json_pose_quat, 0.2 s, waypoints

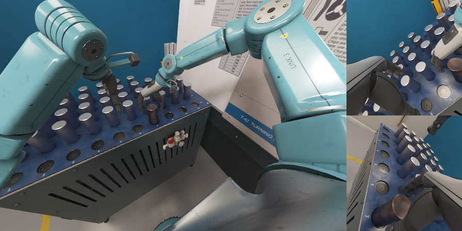R 549 -177 1043, -1 0 -100, 54 84 0, 76, tips 15 1 124, 24 93 126, 6 91 125. L 505 -39 1171, 0 0 -100, -100 0 0, 96, tips 15 12 123, 21 -106 124, 4 -106 125. Camera 126 -42 1403, 62 -37 -69, -52 -86 0
{"right": {"position": [0.549, -0.177, 1.043], "rotation": [0.003, -0.280, -0.960, -0.001], "gripper": 0.076, "thumb": [0.015, 0.001, 0.124], "index": [0.024, 0.093, 0.126], "middle": [0.006, 0.091, 0.125]}, "left": {"position": [0.505, -0.039, 1.171], "rotation": [0.000, -0.708, 0.707, 0.000], "gripper": 0.096, "thumb": [0.015, 0.012, 0.123], "index": [0.021, -0.106, 0.124], "middle": [0.004, -0.106, 0.125]}}

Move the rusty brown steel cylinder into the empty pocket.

{"right": {"position": [0.549, -0.176, 1.016], "rotation": [0.001, -0.285, -0.958, -0.002], "gripper": 0.064, "thumb": [0.015, 0.010, 0.124], "index": [0.024, 0.087, 0.126], "middle": [0.007, 0.085, 0.125]}}
